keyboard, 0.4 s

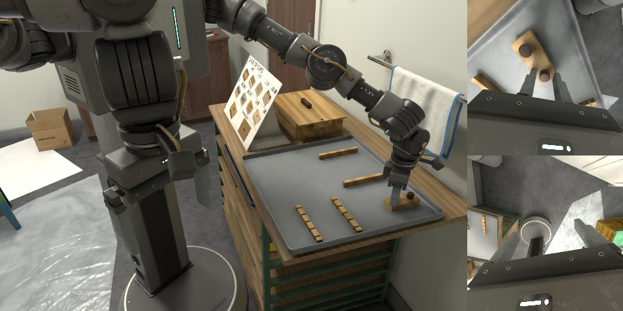R -108 313 347, 0 100 0, -70 0 -72, 110. L 439 677 795, 0 100 0, -51 0 -86, 33. Base. Camera 718, -3 53 85, 100 7 0

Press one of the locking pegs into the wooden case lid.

L> x33
